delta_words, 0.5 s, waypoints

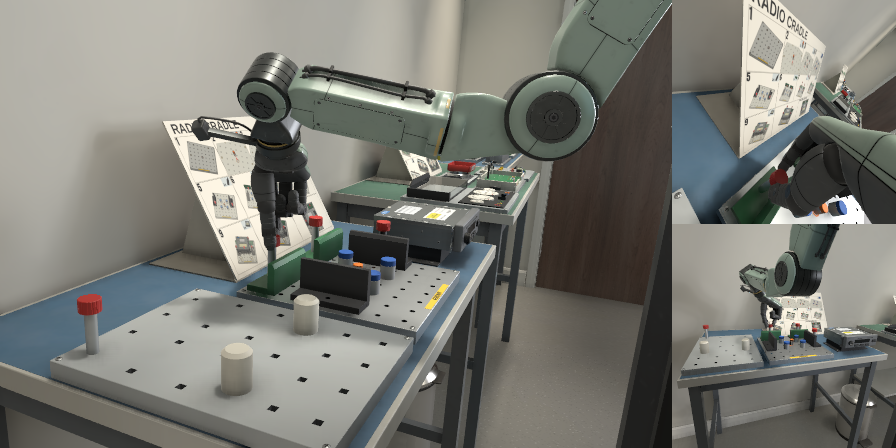R -90 237 849, 2 100 -1, 7 0 100, 10, tips 21 35 149, 22 74 150, 8 54 83, -13 50 74. Base. Camera 1157, 1 24 97, 100 -5 0

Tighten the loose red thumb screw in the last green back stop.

R left 1 close 1t484502499i516498499m500500500r500500500 B500500500
